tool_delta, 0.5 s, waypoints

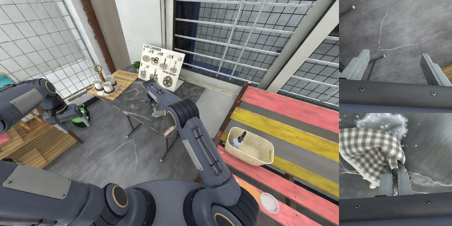R -98 583 591, 3 96 28, -100 1 9, 6. L -456 462 321, 0 100 0, -91 0 -42, 84. Base. Head 0 48. Camera 898, 0 75 67, 100 0 0

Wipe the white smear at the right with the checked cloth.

R543449494499500500499 L500500500500500500500 B500500500 E501500
